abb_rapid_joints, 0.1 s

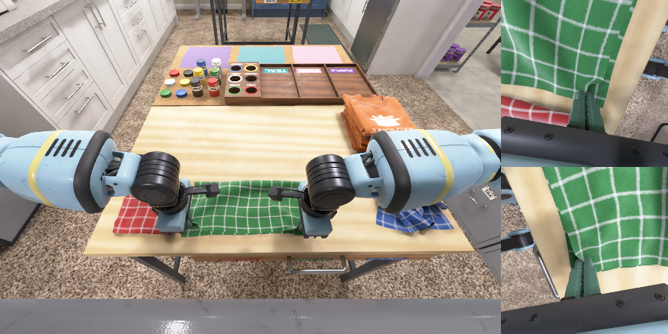R joints 116 36 -111 122 74 -72 -1, 391 -134 775, 2 0 -100, 100 1 2, 2. L joints 117 40 -112 122 74 -72 -4, 399 161 774, 2 0 -100, -100 -1 -2, 2. Torso joints 378. Base. Head 0 53. Camera 199 0 1272, 61 0 -80, 0 -100 0
T_ROB_R: MoveAbsJ [116.2,35.7,-111.0,122.2,74.5,-72.4,-0.8], vmax, fine, tool0;
T_ROB_R: g_MoveTo 1.8;
T_ROB_L: MoveAbsJ [116.6,40.4,-111.6,122.5,74.2,-71.7,-4.4], vmax, fine, tool0;
T_ROB_L: g_MoveTo 2.1;
Set_torso [378.1];
Set_base [0.0,0.0,0.0];
Set_head [0.0,52.8];

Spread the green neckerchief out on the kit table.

T_ROB_R: MoveAbsJ [115.9,35.5,-110.7,120.8,76.9,-72.3,-2.7], vmax, fine, tool0;
T_ROB_R: g_MoveTo 8.8;
T_ROB_L: MoveAbsJ [116.3,40.0,-111.3,120.9,76.6,-71.7,-6.3], vmax, fine, tool0;
T_ROB_L: g_MoveTo 8.1;
Set_base [0.0,-0.2,0.0];
